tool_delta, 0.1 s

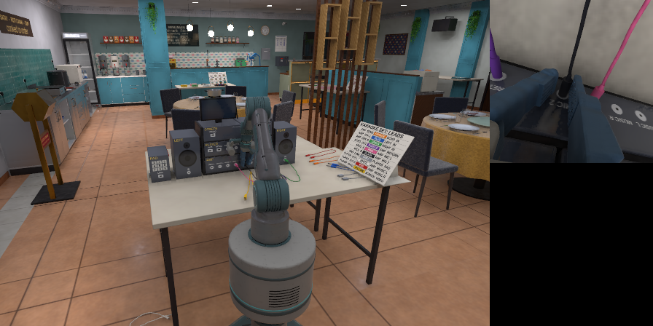R -12 657 1696, -9 97 23, -93 0 -36, 21. Base. Camera 1511, 0 36 93, 100 1 0

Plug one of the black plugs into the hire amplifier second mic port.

R501501499500500500500 B500500500
